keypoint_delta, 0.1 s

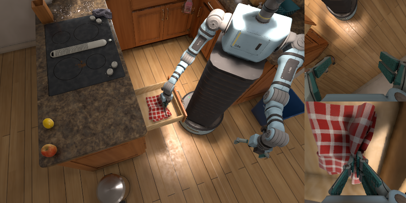R 95 1209 559, -8 99 -15, 94 12 31, 4. L 499 892 164, 0 100 0, 89 0 -45, 120. Camera 1970, 0 90 44, 100 0 0

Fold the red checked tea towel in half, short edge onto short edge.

R494483500506501501498500498 L500500500
